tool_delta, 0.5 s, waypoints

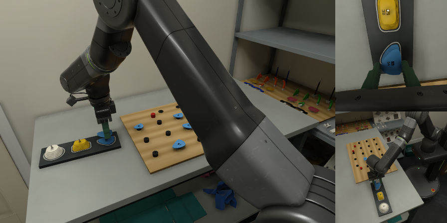R -232 464 628, 0 100 0, -37 0 93, 40. Base. Camera 519, -1 52 85, 100 2 0

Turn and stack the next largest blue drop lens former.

R499500524500500500495 B500500500
